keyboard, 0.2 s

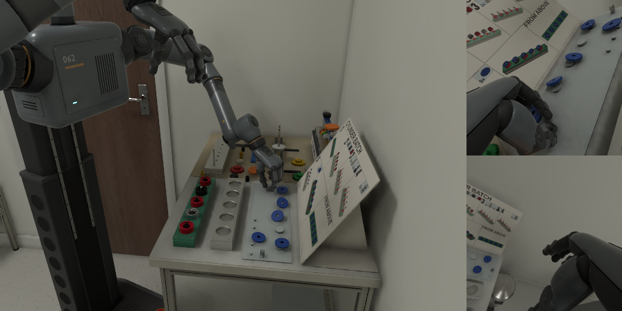R -119 156 730, 0 100 0, 89 0 -46, 96, tips 17 -13 122, 29 106 123, 6 107 125, -18 107 121. L 124 622 1057, 5 100 -6, -75 8 66, 8, tips 17 -29 124, 25 -64 125, 6 -43 74, -13 -40 66. Base. Camera 645, 0 43 90, 100 0 0

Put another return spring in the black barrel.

L> f1
